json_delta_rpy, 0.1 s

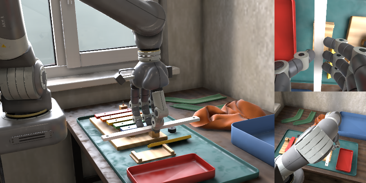R 377 -220 867, 0 0 -100, -5 100 0, 14, tips 0 -23 175, 30 15 178, 0 15 178, -30 15 178. Camera 22 -1067 1197, 34 91 -25, 93 -36 -5

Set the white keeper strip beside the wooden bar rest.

{"arm": {"position": {"x": 0.3, "y": -0.4, "z": -12.2}, "rotation": {"roll": 0.3, "pitch": 0.0, "yaw": -0.3}, "grip": 0.00}}
